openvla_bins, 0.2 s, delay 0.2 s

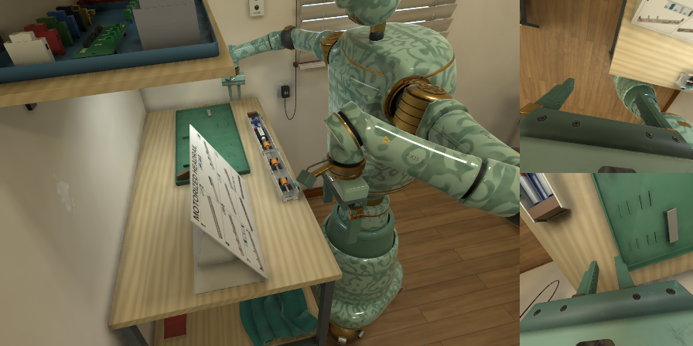R -122 -376 1577, 5 79 61, -100 8 -1, 30. L 165 91 663, 6 79 61, -20 -58 79, 110. Base. Camera 735, -6 -79 -61

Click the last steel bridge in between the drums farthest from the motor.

128 128 128 128 128 128 69 128 128 128 128 128 128 255 142 104 142
